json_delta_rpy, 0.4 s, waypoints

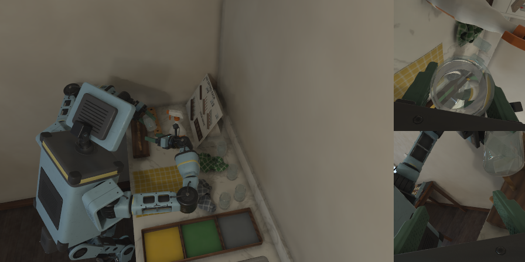R 444 -19 226, -35 91 -20, 84 21 -50, 86. L 517 105 204, 34 -76 -55, 45 -38 81, 57. Base. Camera -114 -1002 1396, 47 52 -71, 75 -66 1

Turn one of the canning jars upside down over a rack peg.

{"right": {"position": {"x": 8.8, "y": 15.7, "z": -4.3}, "rotation": {"roll": 3.1, "pitch": 11.3, "yaw": -10.4}, "grip": 0.76}, "left": {"position": {"x": -25.5, "y": -8.1, "z": 1.4}, "rotation": {"roll": -6.5, "pitch": 10.8, "yaw": 9.8}, "grip": 0.47}, "base": {"forward": 0.1, "left": 0.1, "turn_left": 0.0}}
